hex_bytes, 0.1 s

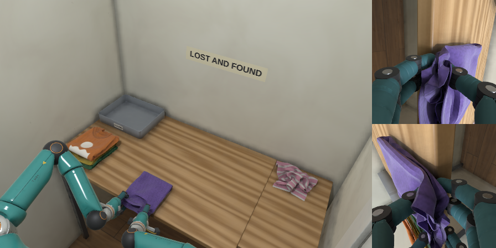R -129 1072 722, 10 54 84, -29 82 -50, 5, tips 0 -14 146, 12 10 146, -12 6 147. L -229 1072 780, 26 57 78, 29 -82 49, 6, tips 0 16 147, 12 -5 147, -12 -8 147. Base. Camera 1885, 2 63 78, 100 -4 0

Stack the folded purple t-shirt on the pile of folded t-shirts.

7FE7EE7EF800800800FFF8008027F38008008008008008008048147F1800800800FFF800800800800800800800800800800800800
